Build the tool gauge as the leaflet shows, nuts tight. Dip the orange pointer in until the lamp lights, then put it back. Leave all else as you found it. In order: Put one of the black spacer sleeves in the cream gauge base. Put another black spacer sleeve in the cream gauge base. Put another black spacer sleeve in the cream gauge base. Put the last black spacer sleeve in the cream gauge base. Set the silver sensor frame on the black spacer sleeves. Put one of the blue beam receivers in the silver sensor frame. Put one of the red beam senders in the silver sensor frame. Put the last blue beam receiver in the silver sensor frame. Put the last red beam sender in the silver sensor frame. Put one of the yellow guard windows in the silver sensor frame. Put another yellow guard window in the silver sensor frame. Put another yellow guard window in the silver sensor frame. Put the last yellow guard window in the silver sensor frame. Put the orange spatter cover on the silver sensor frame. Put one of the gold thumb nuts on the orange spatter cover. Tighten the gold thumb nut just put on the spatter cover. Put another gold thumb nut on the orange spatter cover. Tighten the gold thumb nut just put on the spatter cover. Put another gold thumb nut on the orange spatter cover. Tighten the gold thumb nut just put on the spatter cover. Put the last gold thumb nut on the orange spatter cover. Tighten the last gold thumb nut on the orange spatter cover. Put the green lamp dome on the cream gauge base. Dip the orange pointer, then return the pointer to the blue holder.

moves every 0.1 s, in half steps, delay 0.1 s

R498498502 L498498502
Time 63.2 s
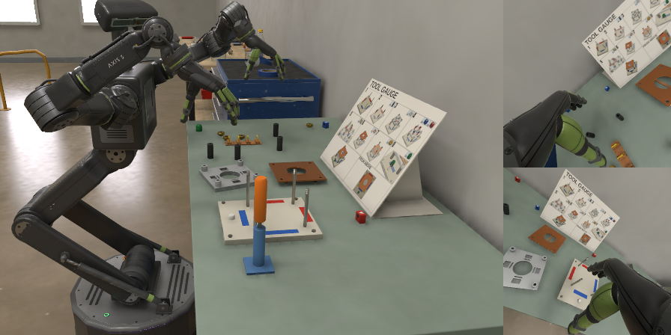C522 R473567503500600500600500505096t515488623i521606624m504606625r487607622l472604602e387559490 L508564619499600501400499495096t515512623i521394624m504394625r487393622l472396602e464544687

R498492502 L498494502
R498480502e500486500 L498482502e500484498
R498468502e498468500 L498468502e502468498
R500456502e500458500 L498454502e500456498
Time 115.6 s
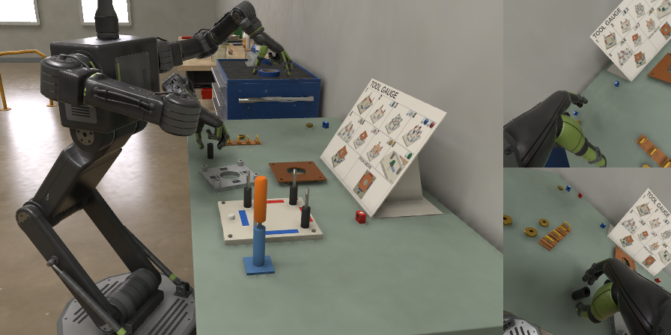C522 R465613589500600500599500515042t514518624i524575626m507576626r490540566l478539560e455567509 L515564642499600500400499510096t515512623i524395624m506394625r490460566l479461560e450547700

hold
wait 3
Rt501505500i500495500m500494500
hold
Rt500505500i500494500m500494500
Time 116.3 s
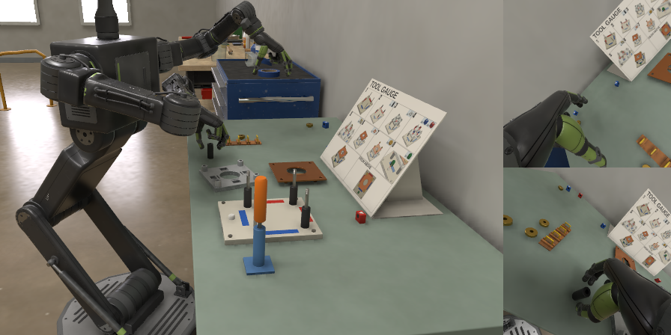C522 R465613590500600500599500515038t515520624i524573626m507573626r490540566l478539560e455567509 L515564642499600500400499510096t515512623i524395624m506394625r490460566l479461560e450547700

Rt500504500i500494500m500494500
Rt500504500i500494500m500494500
Rt500504500i500494500m500494500
Rt500505500i500494500m500494500
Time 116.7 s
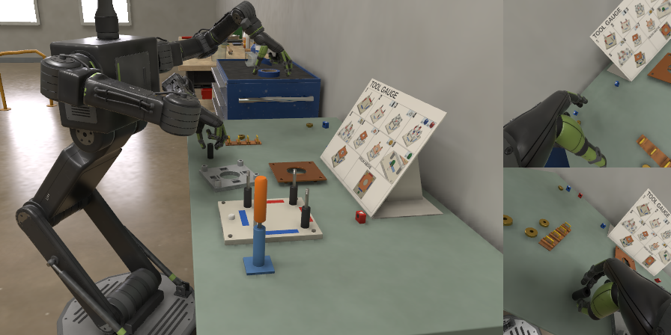C522 R465613590500600500599500515025t515525625i524566626m506565626r490540566l478539560e455567509 L515564642499600500400499510096t515512623i524395624m506394625r490460566l479461560e450547700

Rt500505500i500494500m500494500
Rt500505500i500494500m500494500
Rt500505500i500494500m500494500
Rt499500500i500494500m500499500
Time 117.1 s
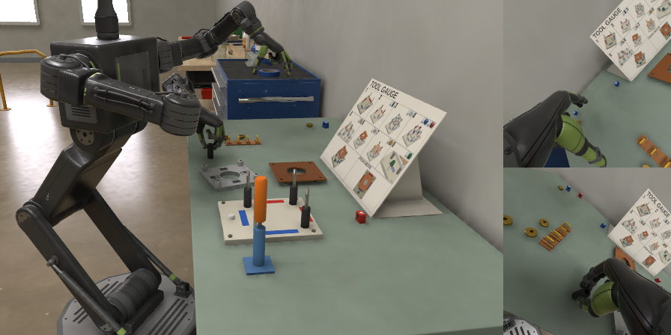C522 R465613590500600500599500515014t515530625i524559626m507559626r490540566l478539560e455567509 L515564642499600500400499510096t515512623i524395624m506394625r490460566l479461560e450547700

Rt500504499i499498499m500497498
Rt501511497i499496498m499494497r500500499l500500498
Rt502518494i498494497m499492496r500500497l501500497
Rt501515496i499495498m499493497
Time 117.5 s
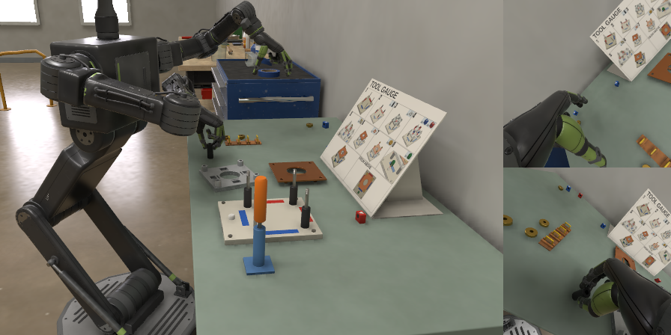C522 R465613590500600500599500515012t515530625i524557626m506558626r490540565l478539559e455567509 L515564642499600500400499510096t515512623i524395624m506394625r490460566l479461560e450547700

Ri499494498m500493497r500500497l501501497
Rt501512497r500500497
Rl501501498
Rt501513496r500500497l500500498
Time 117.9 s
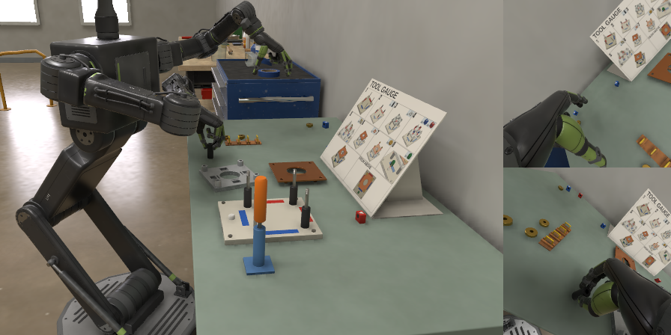C522 R465613590500600500599500515011t515532624i524557626m506558626r490540562l479540556e455567509 L515564642499600500400499510096t515512623i524395624m506394625r490460566l479461560e450547700

R499488494
R501470486r500501497l500500498
R510458464500502500500
R516456434500504500500
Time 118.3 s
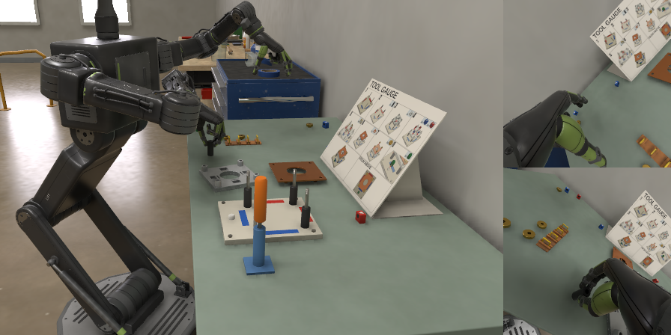C522 R466609588500600500599500515011t515532624i524557626m506558626r490541558l479540553e455566508 L515564642499600500400499510096t515512623i524395624m506394625r490460566l479461560e450547700

R523458413500506500500r499501498l500501499
R525462402500506500500e467470408
R526466398500506500500
R528470399500506500500r500502499l500501499
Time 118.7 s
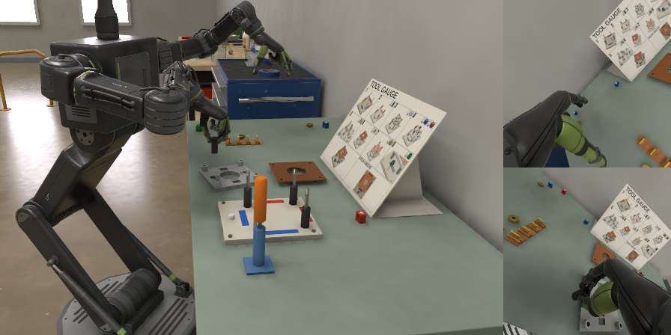C522 R471601568500600500599500511011t515532624i524557626m506558626r490542556l478541552e450561490 L515564642499600500400499510096t515512623i524395624m506394625r490460566l479461560e450547700

R531470401498506500500
R533468401498506500500
R530468399500506498500
R528472397500508498500e433482435
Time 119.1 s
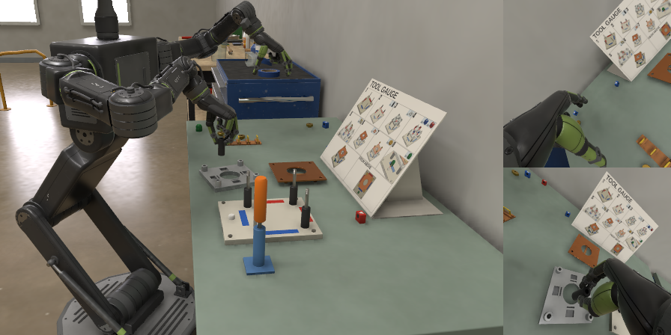C522 R478595546500600499600500506011t515532624i524557626m506558626r490543556l478542551e437556472 L515564642499600500400499510096t515512623i524395624m506394625r490460566l479461560e450547701

R526474398500508500500i498493497e432482441
R528472397500506500500
R530472397500506500500
R532472397500506500500t501515495i498492497m500492496
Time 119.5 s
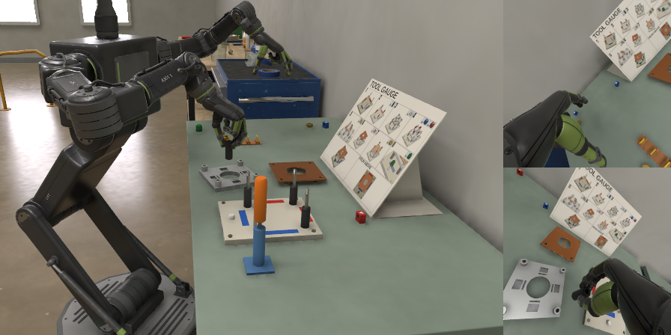C522 R484590527500600500600500502011t515532624i524557625m506558626r490543556l478542551e422553459 L515564642499600500400499510096t515512623i524395624m506394625r490460566l479461560e450547701

R530474397500506500500t501517494m499491496
R528474397500506498500t501518494i498491497
R528474397500506498500
R528476399500508498500m500491496
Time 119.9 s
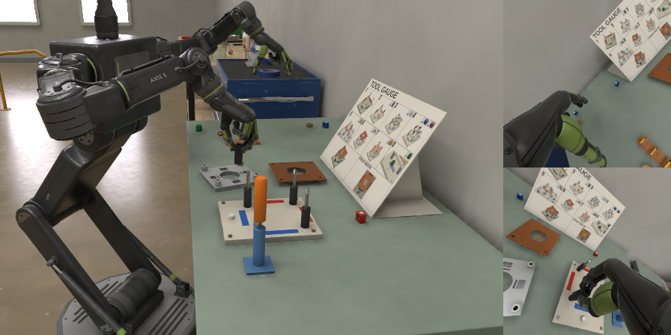C522 R492583501500600500600500497010t515532624i524557625m506558626r490543556l478542551e411552453 L515564642499600500400499510096t515512623i524395624m506394625r490460566l479461560e450547701

R528480399498508500500
R528482397498506500500e486490492
R525488406500506498500e489492496
R522498419e495498497
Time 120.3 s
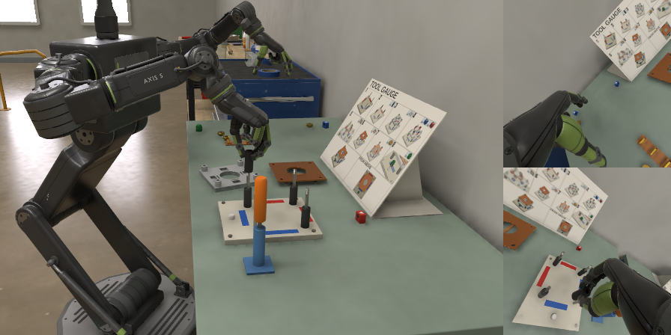C522 R498580479500600499600500492010t515532624i524557625m506558626r490543556l478542551e406550451 L515564642499600500400499510096t515512623i524395624m506394625r490460566l479461560e450547701

R516510442500504498500
R508520468
R502520487t501515496i498492497m500492497
Rt500512497i499493498m500493498
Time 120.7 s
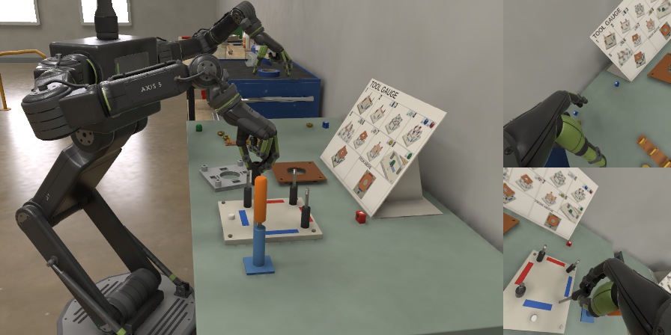C522 R502583468501600500599499490010t515532624i524557625m506558626r490543556l478542551e406551451 L515564642499600500400499510096t515512623i524395624m506394625r490460566l479461560e450547701

R498500500m500493497
hold
hold
hold
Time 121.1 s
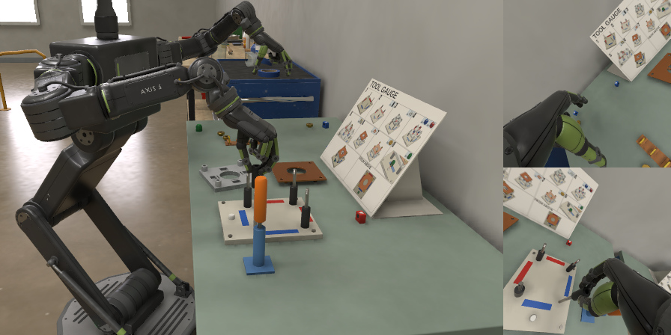C522 R502583468501600499599499490011t515531625i524556626m507558626r490543556l478542551e405552450 L515564642499600500400499510096t515512623i524395624m506394625r490460566l479461560e450547701

hold
R498498502
hold
R496498501500500502500
hold
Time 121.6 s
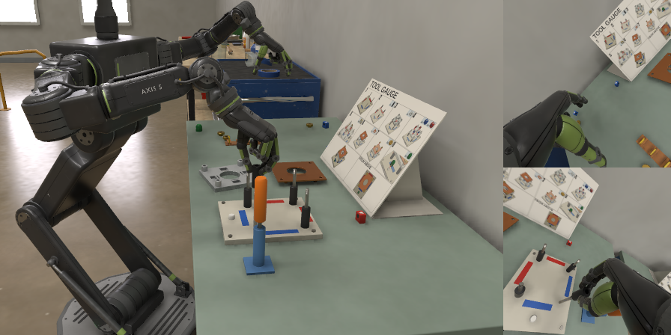C522 R502583468501600499599499490011t515531625i524556626m507558626r490543556l478542551e406552450 L515564642499600500400499510096t515512623i524395624m506394625r490460566l479461560e450547701

hold
hold
Rt502513496
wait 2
R498500500497500496500
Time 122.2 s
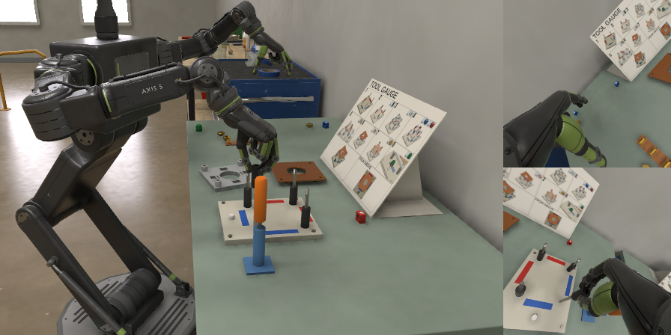C522 R502583468500600499599500490010t515531625i524556626m507557626r490543556l478542551e406551451 L515564642499600500400499510096t515512623i524395624m506394625r490460566l479461560e450547701

R500504500497500494500
R500506500497500496500
R498510502
R496524503
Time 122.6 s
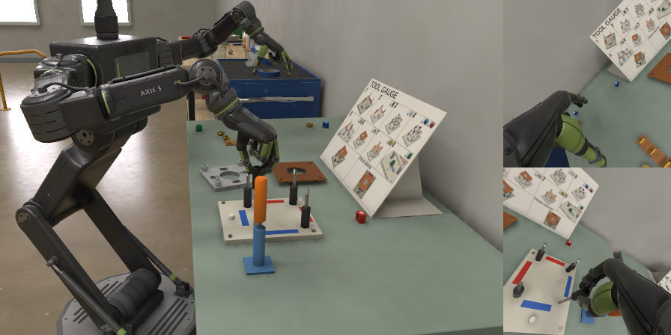C522 R502584468502600498599498490010t516531624i524556626m507557626r490543556l478542551e405552450 L515564642499600500400499510096t515512623i524395624m506394625r490460566l479461560e450547701

R496542501
R498560498
R498574498
R498574500
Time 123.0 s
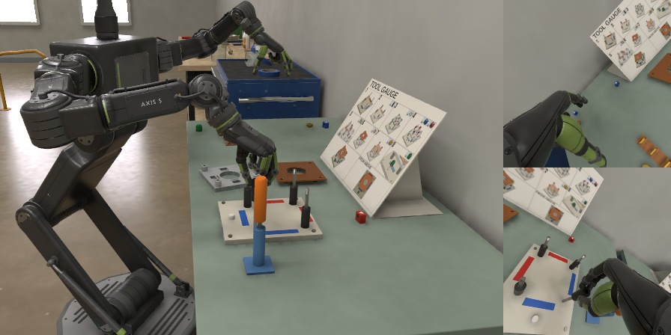C522 R502594468502600497599498490010t516531624i524556626m507557626r490543556l478542551e404556450 L515564642499600500400499510096t515512623i524395624m506394625r490460566l479461560e450547701

R499566504
R498546502
R498530502
R498514502t501514496i498493497
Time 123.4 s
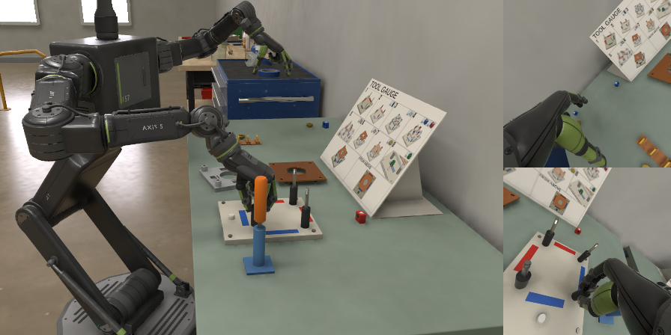C522 R502608468502600498599498490011t515531624i524556626m507557626r490543556l478542551e403561451 L515564642499600501400499510096t515512623i524395624m506394625r490460566l479461560e450547701

Ri498494497m500494497
Ri498494497
Rt502516495i498493497m499493497
Rt502519494i498491497m499491496
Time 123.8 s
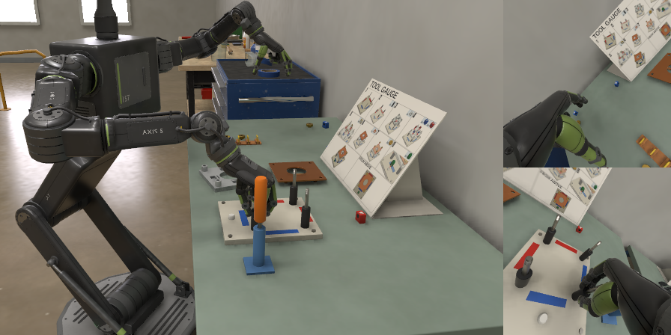C522 R502610468502600497599497490011t515531624i524556625m507558626r490543556l478542551e403562451 L515564642499600500400499510096t515512623i524395624m506394625r490460566l479461560e450547701

hold
Rt503518494
hold
hold
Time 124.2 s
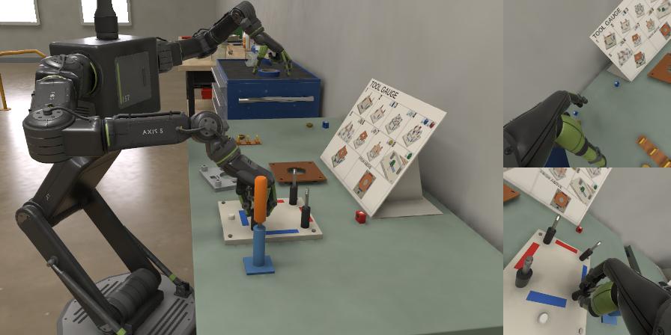C522 R502610469502600497599498490010t515532624i524556625m506558626r490543556l478542551e403562451 L515564642499600500400499510096t515512623i524395624m506394625r490460566l479461560e450547701

R500496500t501509497i499496498m500496498 Lt500489501i500515501m500512500
R500494500t499500500i500499500m500499500
R500492500t500498500i500502500m500502500 Lt500487501i500513500m500512500
R498488500t500496500i500504500m500505500e504488499 L499498496t500488500i500510500m500512500
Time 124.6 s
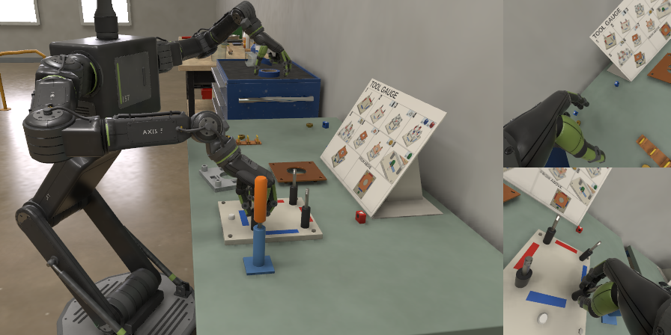C522 R502610468502600498599498490011t515531624i524556625m506558626r490543556l478542551e403562451 L515564642499600501400499510090t515507624i524403626m506400625r490460566l479461560e450547701

R498472500t501491500i500513500m500513500r500499502l500499501 L500498480500504500500t500487500i500512500m500512500
R498454500t501484499i500519500m500519499r500496504l501497503 L505498460500508500500t500488500i500512500m500512500
R498430500t500491500i500515500m500513500r500499505l500499504 L510498435500512500500t500489500i500506500m500512500
R497416505500498500500t500497500r500499503l500499503 L515496416500514500500t500491500i500505500m500505500
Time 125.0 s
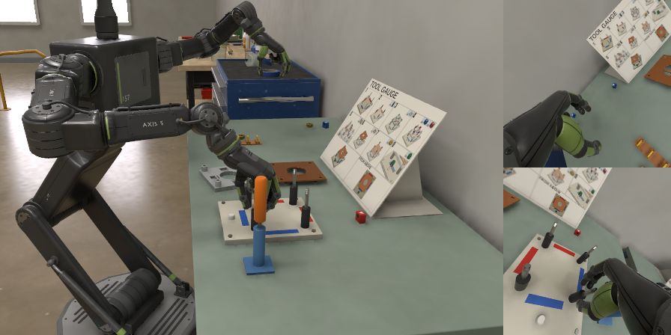C522 R502606469502600497599497490026t515524625i524564625m506566626r490543557l478541551e404559450 L516564639499600500401499512059t515491624i524419626m506415625r490460566l479461560e453547699

R487430529500486500500r500501505l500501504 L517496403500516500500t500497500m500505500
R474458556500472502500m500499500l501499504 L514498400500518498500t500497500
R464478570500466502500l501499504 L510506397500518498500t500496499i500503499m500505499r500500499l500500499
R459490579500464502500r500500502 L504516398500518500500t500498500i500501500m500501500r500500499e561492442
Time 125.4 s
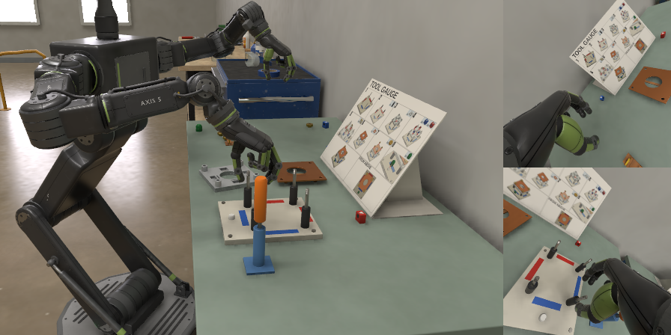C522 R500591473502600498600497497043t515518624i524576625m506576626r490541562l478540556e404555450 L519564620499600501403499523043t515482624i524425626m506424625r490460566l479461560e469545689

R460498581502464502500 L490526400500518500500r500499500
R462500582502464502500r500499501e500500500 L477534407500518498500r500500501
R464498582502464500500r500499501e504496501 L463546419500518498500t500501500l501500500
R466498581500464500500 L454552429500518498500
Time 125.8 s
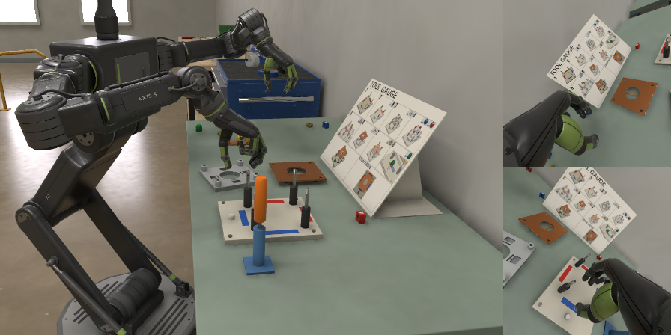C522 R492589490502600499597499524042t515518625i524576625m506575626r490541565l479539559e402555450 L519569598499600501407499536039t515480624i524426625m506426625r490460566l478461559e481545676

R464498582500466502500 L446558439500518500500
R464498582500466502500 L443560443498520500500
R464506580500464502500 L441562446498518500500
R463516578502464502500 L439564446500518500500
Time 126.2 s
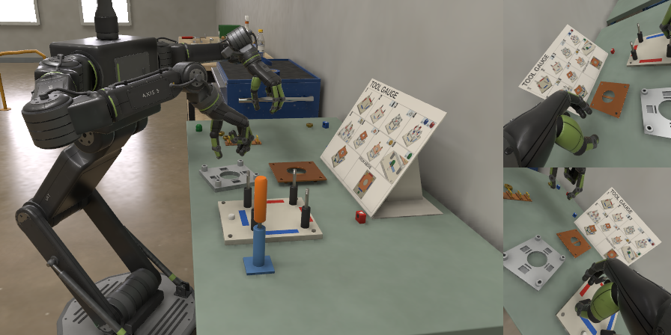C522 R484589510502600499586499552042t515518625i524576625m506575626r490540566l479539559e406555451 L507583581500600501414499551040t515481624i524426626m506426625r490460566l479461559e486549669

R468530567502466502500 L442564448500518500500
R472542556500468502500 L444564449500518500500
R479550538500470500500 L454560460500516500500
R487550519500476500500 L466552472498512500500e506528477
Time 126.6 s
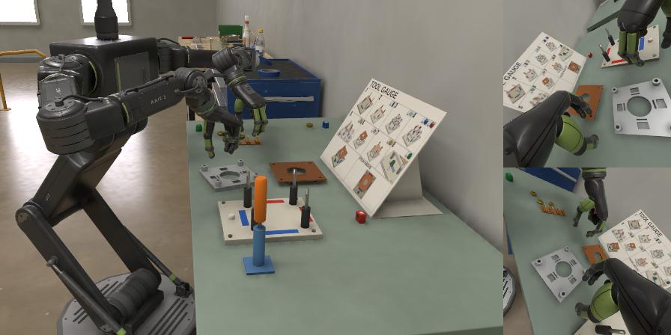C522 R477596525500600500569500572042t515518625i524576625m506575626r490540566l479539559e410559453 L495597570500600502421499562040t515481624i524426626m506426625r490460566l479461559e490557660

R495542507500486500500 L481542485e502518487
R496532503500494500500 L493532495500502500500e500516498
R498518502 L498516500500502500500
hold
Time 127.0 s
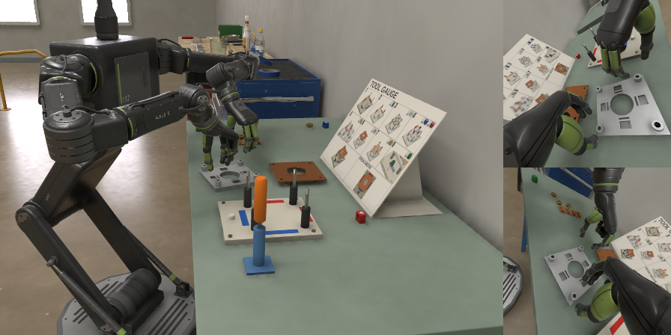C522 R476606527500600500560500580042t515518625i524576625m506575626r490540566l479539559e411564454 L490608566500600501425499566040t515481624i524426626m506426625r490460566l479461559e491562657

hold
hold
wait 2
L500498502
R498498500
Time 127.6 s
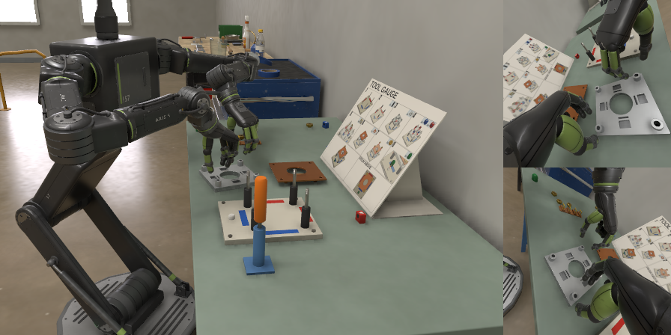C522 R476606527500600500560500580042t515518625i524576625m506575626r490540566l479539559e411564454 L490608565500600501426499567040t515481624i524426626m506426625r490460566l479461559e491562657

hold
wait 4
R498514500 L496512501
R498528498 L494528501
R496538499500498500500 L496536499
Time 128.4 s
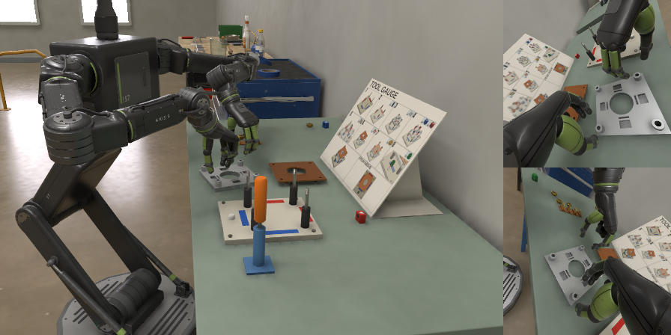C522 R476608527500600500560500580042t515518625i524576625m506575626r490540566l479539559e411565454 L490609566500600501425499567040t515481624i524426626m506426625r490460566l479461559e491563657

R496538499e494510499 L498538498
R496530499 L498530500
R498518500 L496520503
R498508502 L498510502
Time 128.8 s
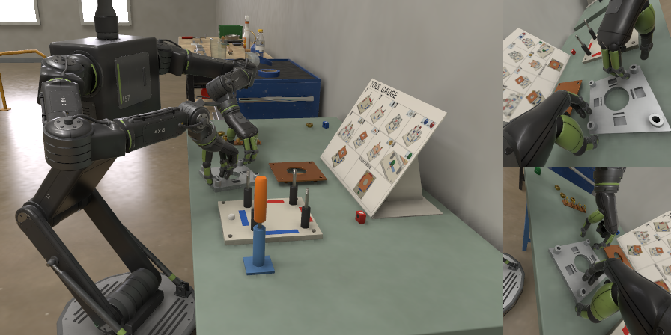C522 R475616527500600500559500581042t515518625i524576625m506575626r490540566l479539559e409567454 L490617565500600501425499567040t515481624i524426626m506426625r490460566l479461559e490567657

R498502502
L498498500
hold
hold
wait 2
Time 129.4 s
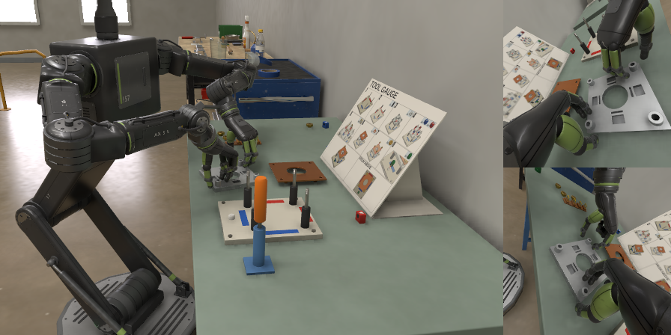C522 R475617527500600500559500581042t515518625i524576625m506575626r490540566l479539559e409568454 L490619565500600501425499567040t515481624i524426626m506426625r490460566l479461559e489568657

hold
Rt500505500i499495500m500494500 Lt500495500i500505500m500505500
hold
Rt500505500i500495500m500494500 Lt500495500i500506500m500505500
Rt500505500i500495500m500494500 Lt500496500i500506500m500505500
Rt500504500i500495500m500494500 Lt500496500i500506500m500505500
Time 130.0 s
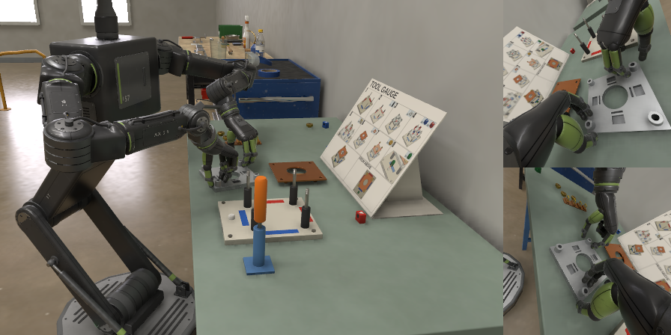C522 R475617527500600500559500581032t515523625i524570625m506569626r490540566l479539559e409568454 L490619565500600501425499567029t515476624i524432626m506431625r490460566l479461559e489568657

Rt500505500i500495500m500494500 Lt500496500i500506500m500505500
Rt500505500i500495500m500494500 Lt500496500i500506500m500505500
Rt500505500i500495500m500494500 Lt500496500i500506500m500505500
Rt500505500i500495500m500494500 Lt500496500i500506500m500505500
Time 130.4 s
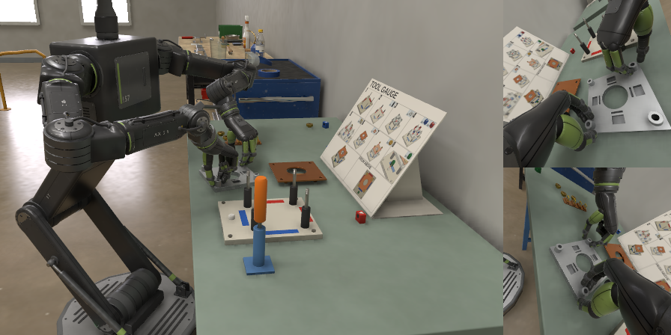C522 R475617527500600500559500581019t515529625i524564625m506562626r490540566l479539559e409568454 L490619565500600501425499567018t515472624i524439626m506437626r490460566l479461559e489568657

Rt500505500i500495500m500499499 Lt500496500i500506500m500505500
Rt500505500i500495500 Lt500495500i500503500m501505500
Rt500505500i500495500 Lt500495500i499501499m500501499
Rt500504499i500498499m500496499 Lt500495498i499505498m500503498r500500499
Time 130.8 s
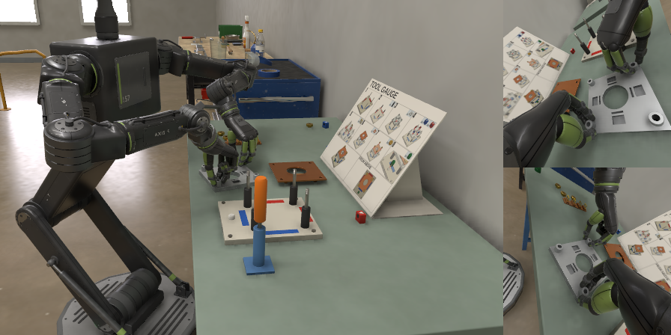C522 R475617527500600500559500581012t515533625i524559626m506561626r490540566l479539559e409568454 L490619565500600501425499567011t515468625i524443626m506441626r490460566l479461559e489568657

Rt501512495i499494497m500492497r500500498l500501498 Lt501487496i498509497m499507497r500500497l500499498
Rt501516494i498493497m499490496r500500497l501500497 Lt502481493i497513496m500511495l500500497
Lt502481493r500500497
Rt501516495i498492498r500500497l501501497 Lt502480492i497512495m500510495r500500497l501500498
Ri498492497r500500497l501500497 Lt502479492r500500497l501499498
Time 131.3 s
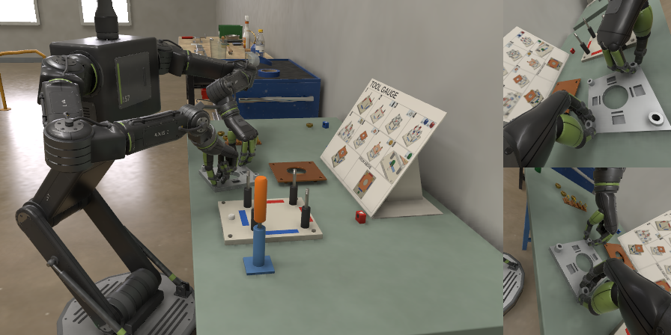C522 R475617527500600500559500581009t516535624i524558625m506559625r490540564l479539557e409568454 L490619565500600501425499567008t515467624i524445626m506442625r490460564l479461557e489568657

Rt501517494 Li497513495m499511495r500500497l501499498
Ri498491497m500492497r500500497l500500498 Lr500500497l500500498
Rm500491497l500500498 Lt502478492l500500498
Rt502518494r500501497 Lr500499497l500500498
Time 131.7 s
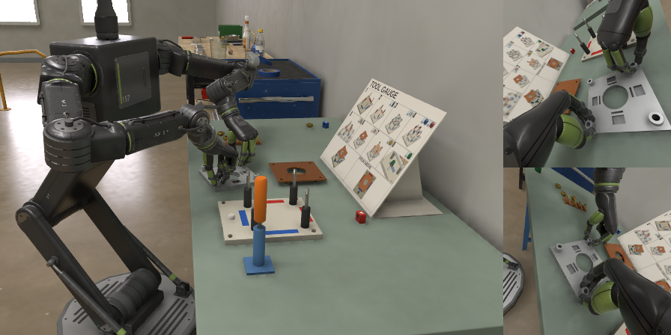C522 R475617527500600500559500581008t515535624i523558625m505558625r490540560l479539554e409568454 L490619565500600501425499567008t515466624i524445626m506442625r490460560l479460554e489568657

Rt502518493i498490496m500491496l500501498 Ll500499498
Rt502519493
R498494502r499501499 L498496500
R498480502t501520492m500491495r499501499l500501499 L498482500r499499499l500499499
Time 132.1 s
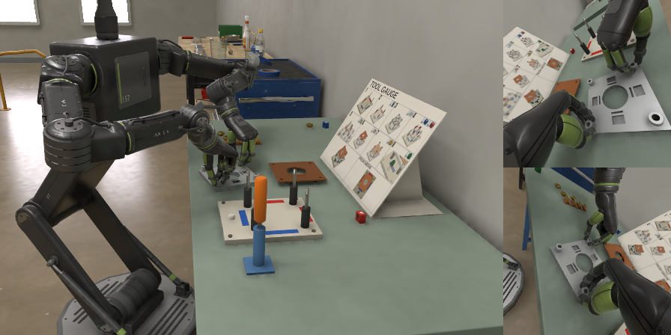C522 R475617527500600500559500581008t515535624i523558625m505558625r491541557l479540551e409568454 L490619565500600501425499567008t515466624i524445626m506442625r490459557l479459552e489568657

R498464502t502521492i498489496m500490495 L500464500
R500448500500502500500t502522491r500501499 L504446499
R505438495l500501500 L511436494500502500500r500498499
R521436484500504500500r500501499 L529434482500504500500e512460490
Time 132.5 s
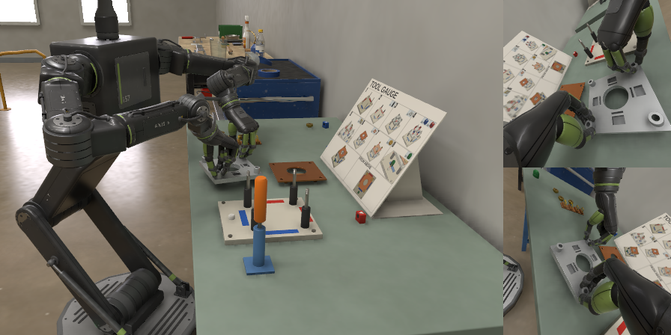C522 R476609527500600500560500580007t515536624i523558625m505558625r490542556l478541551e410566454 L491611565500600501426499567007t515466624i523445626m506443626r490458556l478458551e490565657

R542438474500508500500 L550436471500508500500e514458477
R555442466500508500500 L562440462500508500500e514468475
R560444461500508500500 L570444459500508498500e514474465
R560446461500508500500 L572446458500508498500e514474463
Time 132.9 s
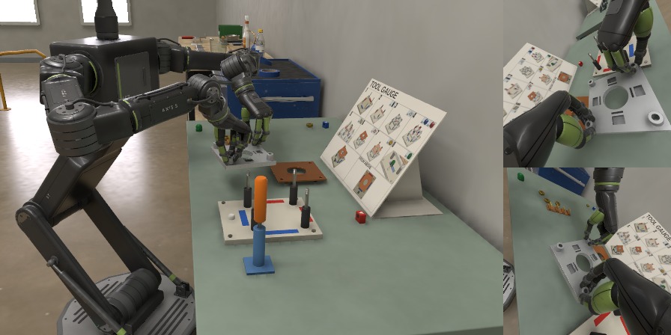C522 R486597520500600500564500577007t515536624i524558625m505558625r490543556l478542551e413560454 L502598558500600501429499571007t515466624i523445626m506443626r490457556l478458551e493557653

R556452461500508500500t501520492i498488495 L569450457500508500500e513480459
R555448455500508498500 L569448453498508498500e513474449
R549454448498508500500 L562454448498508498500
R542460439498508500500 L552460438500508498500
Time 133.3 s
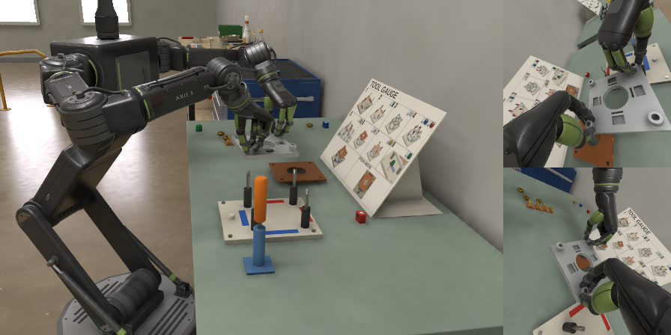C522 R499587511500600501568500573007t515536624i524558625m505558625r490543556l478542551e419555457 L518588547500600501434499575007t515466624i524445626m506442626r490457556l478458551e496552643

R534464431500508498500 L545464425500508498500
R522474421500508498500 L531474413500506498500
R509480415500510498500 L516480408500506498500
R496488413498510500500e482492489 L501488406500508498500
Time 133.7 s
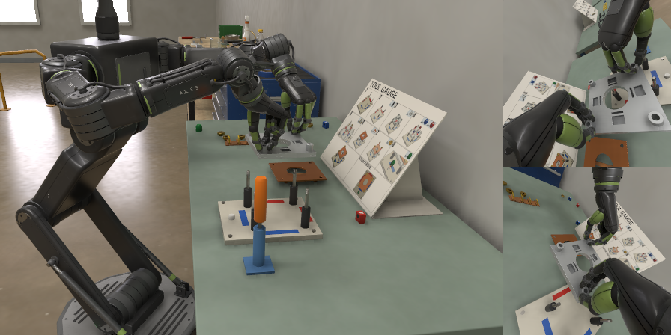C522 R505581497500600500572500569007t515536624i524558625m505558625r490543556l478542551e421553458 L527582532500600501438499578007t515466624i523445626m506442626r490457556l478458551e497548625

R489494417498508500500e477494488 L493494406500508498500
R486498421500506500500e480500489 L490498412500508498500
R485504432500506500500e482502491 L492502422498508498500
R488510447498506500500 L492510436498506498500
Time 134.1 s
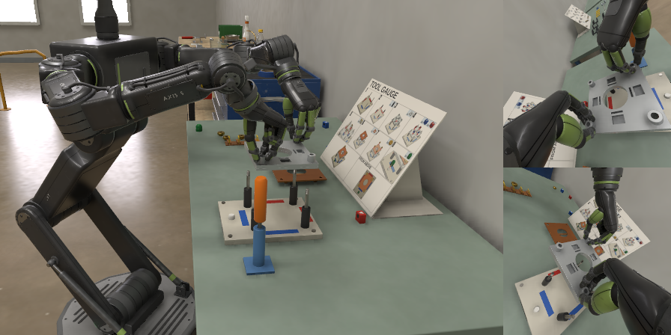C522 R504580477500600500576500564007t515536624i524558625m505558625r490543556l478542551e416552455 L526581512500600502443499582007t515466624i523445626m506442626r490457556l478458551e494546604

R491514461498504500500 L491518453e477498443
R494516479 L495520472498502498500e486496466
R497516494500502498500 L496516491e494502481
R499510504 L496510501500502500500e495506493
